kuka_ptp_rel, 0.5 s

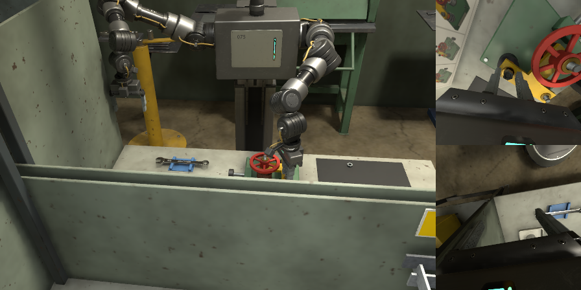R joints -14 120 4 121 -64 18 130, 362 -520 204, 0 0 -100, 0 100 0, 110. L joints 102 -2 -129 51 -65 33 -103, 660 111 116, 0 0 -100, -94 -34 0, 31. Torso joints 730. Camera 1691 -22 1019, -80 -8 -60, -7 100 -4

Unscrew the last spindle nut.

R: PTP_REL {A1 0.17, A2 0.11, A3 0.01, A4 -0.06, A5 -0.10, A6 0.23, A7 -0.05}
L: PTP_REL {A1 1.53, A2 -0.23, A3 -3.35, A4 2.27, A5 3.89, A6 1.90, A7 -32.66}
L: GRIP(0.2)
SET_torso({t1 -1.6})
